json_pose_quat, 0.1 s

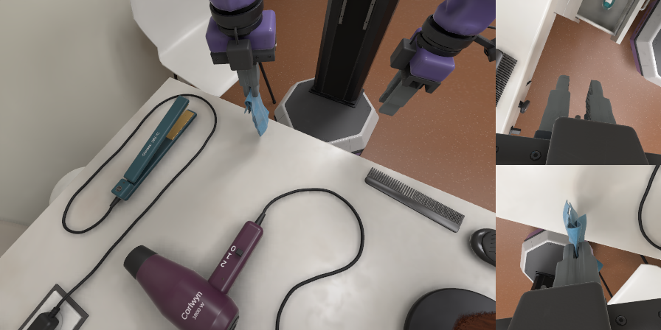R 573 -17 913, 0 3 -100, 44 -90 -3, 3. L 437 211 842, 17 -14 -98, -96 -26 -13, 21. Camera 830 180 1241, -32 -32 -89, -52 84 -12
{"right": {"position": [0.573, -0.017, 0.913], "rotation": [0.015, -0.974, -0.228, -0.003], "gripper": 0.003}, "left": {"position": [0.437, 0.211, 0.842], "rotation": [0.001, 0.786, -0.608, 0.111], "gripper": 0.021}}

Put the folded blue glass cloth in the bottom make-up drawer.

{"right": {"position": [0.571, -0.017, 0.918], "rotation": [0.001, -0.971, -0.240, -0.001], "gripper": 0.005}, "left": {"rotation": [0.001, 0.786, -0.608, 0.110]}}
